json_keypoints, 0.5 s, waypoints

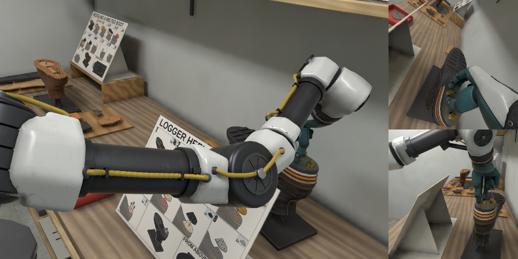R 498 -594 237, 0 0 -100, 88 47 0, 20, tips 15 29 124, 24 64 125, 6 64 125, -10 40 65, -22 39 59. Base. Camera -270 -427 658, 89 9 -44, 12 -99 4
{"arm": {"points": [497.9, -593.7, 357.4, 479.8, -603.1, 237.4, 515.3, -584.0, 237.3], "thumb": [14.7, 29.1, 124.5], "index": [23.9, 64.2, 125.1], "middle": [6.4, 64.5, 125.2], "ring": [-9.7, 40.4, 65.4], "little": [-21.6, 39.0, 59.4]}, "base": [0.0, 0.0, 0.000]}

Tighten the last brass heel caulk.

{"arm": {"points": [498.5, -591.3, 357.8, 482.2, -603.4, 237.8, 514.8, -580.0, 237.7], "thumb": [14.3, 29.1, 124.5], "index": [23.9, 64.1, 125.1], "middle": [6.5, 64.0, 125.3], "ring": [-9.7, 40.4, 65.7], "little": [-21.3, 39.0, 58.8]}}
